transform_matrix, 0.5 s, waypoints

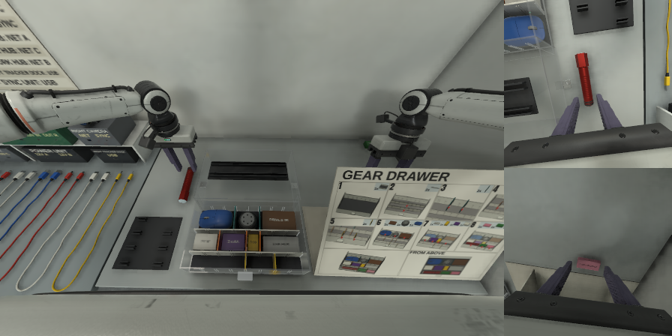R 440 -410 48, -32 0 -95, 0 -100 0, 78. L 512 231 52, 0 0 -100, 0 100 0, 42. Base. Head 0 52. Camera 145 0 517, 62 0 -79, 0 -100 0
right matrix: 0.946 0.000 -0.324 0.440 0.000 -1.000 0.000 -0.410 -0.324 0.000 -0.946 0.048; gripper: 0.078
left matrix: -1.000 0.001 -0.001 0.512 0.001 1.000 -0.001 0.231 0.001 -0.001 -1.000 0.052; gripper: 0.042
base: 0.000 0.000 0.000
head: 0.001 0.907

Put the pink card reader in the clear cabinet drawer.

right matrix: 0.945 -0.032 -0.325 0.430 -0.031 -0.999 0.010 -0.412 -0.325 0.000 -0.946 0.017
left matrix: -1.000 0.001 -0.001 0.512 0.001 1.000 0.000 0.231 0.001 0.000 -1.000 0.052
head: 0.003 0.906
